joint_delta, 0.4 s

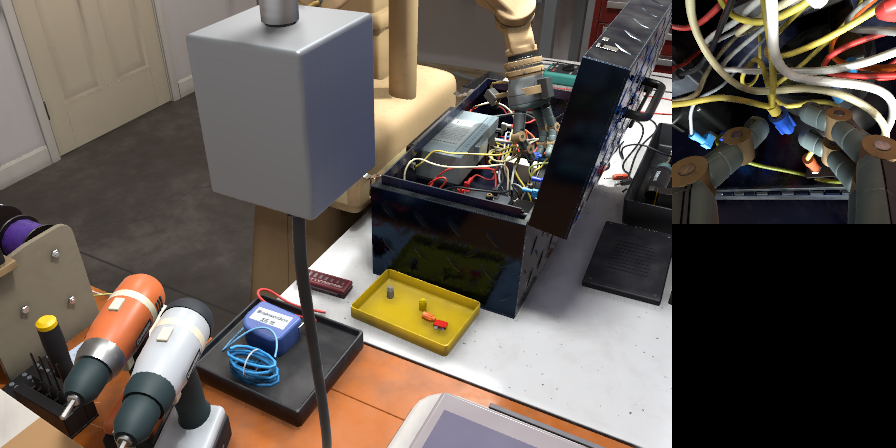R joints -106 44 86 -43 44 -42, 12 426 147, 24 34 -91, -93 36 -10, 18, tips 0 -17 122, 10 16 123, -10 15 123. Torso joints 445. Camera 991 669 647, -70 -46 -54, -52 85 -5

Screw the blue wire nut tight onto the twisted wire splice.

R628462565959371123501t500500500i500501500m500500500
